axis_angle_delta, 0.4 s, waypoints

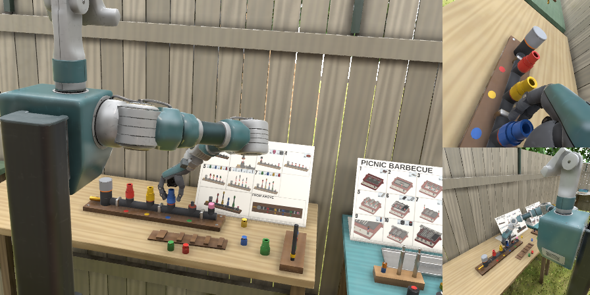R 525 -98 85, 0 -1 -100, 13 99 -1, 36, tips 15 21 124, 24 73 125, 7 73 125, -10 40 66, -21 39 60. Base. Camera -869 -568 745, 93 20 -30, 22 -97 5

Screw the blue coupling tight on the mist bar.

position: 0.1 0.2 0.0; rotation: 0.00 0.00 1.00 45.4; thumb: 0.0 0.0 0.0; middle: 0.0 0.0 0.0; little: 0.0 0.0 0.0
base: 0.0 0.0 0.0
